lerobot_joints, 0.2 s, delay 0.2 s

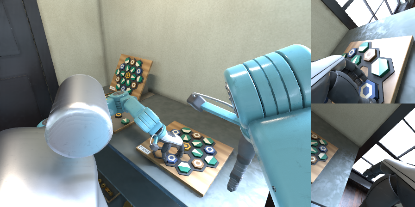R joints 155 59 -65 107 99 -115 50, 482 -297 296, 0 0 -100, 100 0 0, 96, tips 15 -12 123, 21 106 124, 4 106 125. L joints 119 18 -78 117 61 -95 80, 548 -6 40, 0 0 -100, -97 26 0, 39, tips 14 -20 124, 21 -73 125, 4 -74 125. Torso joints 30. Base. Camera 199 -374 550, 51 73 -46, 83 -56 3
{"right_j1.pos": 154.8, "right_j2.pos": 59.1, "right_j3.pos": -64.5, "right_j4.pos": 107.0, "right_j5.pos": 99.4, "right_j6.pos": -115.4, "right_j7.pos": 50.2, "right_grip.pos": 100, "right_thumb_x.pos": 15.1, "right_thumb_y.pos": -11.9, "right_thumb_z.pos": 123.1, "right_index_x.pos": 21.2, "right_index_y.pos": 105.6, "right_index_z.pos": 124.3, "right_middle_x.pos": 4.1, "right_middle_y.pos": 106.2, "right_middle_z.pos": 125.3, "left_j1.pos": 118.8, "left_j2.pos": 18.5, "left_j3.pos": -78.0, "left_j4.pos": 117.5, "left_j5.pos": 61.3, "left_j6.pos": -95.1, "left_j7.pos": 80.2, "left_grip.pos": 41, "left_thumb_x.pos": 14.2, "left_thumb_y.pos": -19.7, "left_thumb_z.pos": 124.4, "left_index_x.pos": 21.1, "left_index_y.pos": -73.4, "left_index_z.pos": 125.4, "left_middle_x.pos": 3.7, "left_middle_y.pos": -73.9, "left_middle_z.pos": 125.3, "t1.pos": 30.0, "forward.pos": 0.0, "left.pos": 0.0, "turn_left.pos": 0.0}

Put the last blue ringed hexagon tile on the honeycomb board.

{"right_j1.pos": 154.9, "right_j2.pos": 59.0, "right_j3.pos": -64.5, "right_j4.pos": 106.9, "right_j5.pos": 99.4, "right_j6.pos": -115.5, "right_j7.pos": 50.2, "right_grip.pos": 100, "right_thumb_x.pos": 15.0, "right_thumb_y.pos": -11.9, "right_thumb_z.pos": 123.1, "right_index_x.pos": 21.2, "right_index_y.pos": 105.6, "right_index_z.pos": 124.3, "right_middle_x.pos": 4.0, "right_middle_y.pos": 106.1, "right_middle_z.pos": 125.3, "left_j1.pos": 119.6, "left_j2.pos": 18.6, "left_j3.pos": -79.4, "left_j4.pos": 117.6, "left_j5.pos": 61.5, "left_j6.pos": -94.0, "left_j7.pos": 80.9, "left_grip.pos": 25, "left_thumb_x.pos": 15.4, "left_thumb_y.pos": -33.4, "left_thumb_z.pos": 122.1, "left_index_x.pos": 20.3, "left_index_y.pos": -65.4, "left_index_z.pos": 124.2, "left_middle_x.pos": 3.9, "left_middle_y.pos": -68.7, "left_middle_z.pos": 124.1, "t1.pos": 29.3, "forward.pos": 0.0, "left.pos": 0.1, "turn_left.pos": 0.0}
